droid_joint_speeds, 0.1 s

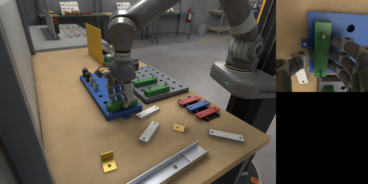R joints -23 37 -9 85 -15 68 62, 657 168 917, 2 -4 -100, 40 -92 4, 25, tips 0 -26 175, 30 22 178, 0 22 178, -30 22 177. Torso joints 699. Base. Camera 677 758 1282, -12 -87 -48, -99 12 3

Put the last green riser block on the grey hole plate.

[-0.01, -0.10, -0.02, -0.05, -0.07, 0.18, -0.06, 0.94, 0.000, 0.000, 0.000, 0.000, 0.000, 0.000, 0.000, 0.000, 0.000, 0.000, 0.000, 0.000, 0.001, 0.000, 0.000, 0.00]
